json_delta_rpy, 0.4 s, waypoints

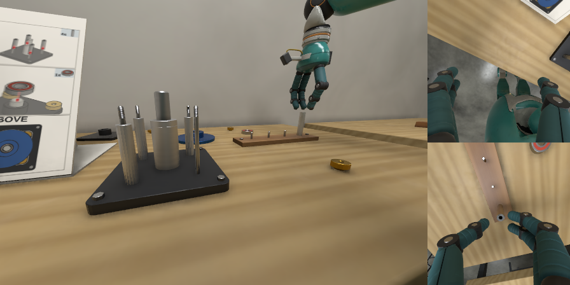R 324 -535 105, 0 1 -100, 78 -63 0, 30, tips 0 -24 145, 12 23 147, -12 23 147. L 330 150 179, 0 0 -100, 0 -100 0, 126, tips 0 75 145, 12 -74 147, -12 -74 147. Base. Camera 170 -60 102, 74 -62 -26, -65 -76 0

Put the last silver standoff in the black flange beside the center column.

{"right": {"position": {"x": 0.8, "y": 0.6, "z": -46.9}, "grip": 0.23, "thumb": {"thumb_x": 0.0, "thumb_y": 0.8, "thumb_z": -0.1}, "index": {"index_x": 0.0, "index_y": 0.1, "index_z": 0.0}, "middle": {"middle_x": 0.0, "middle_y": 0.9, "middle_z": -0.1}}, "left": {"position": {"x": 0.1, "y": -0.1, "z": -0.2}}}
